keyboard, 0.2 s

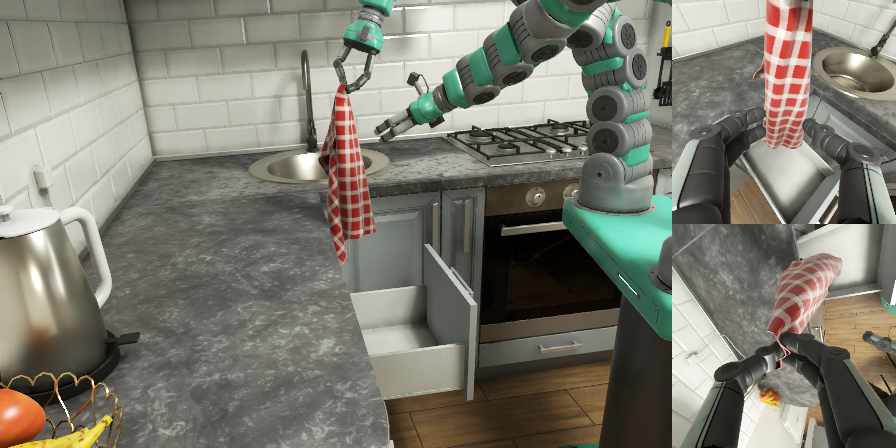R 20 142 1280, -38 90 -21, 92 37 -11, 0, tips 0 -6 145, 12 5 147, -12 3 147. L 109 242 1207, -71 50 50, 57 0 82, 40, tips 0 29 145, 12 -28 147, -12 -28 147. Camera 1324, -2 36 93, 100 6 0

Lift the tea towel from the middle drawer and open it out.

-
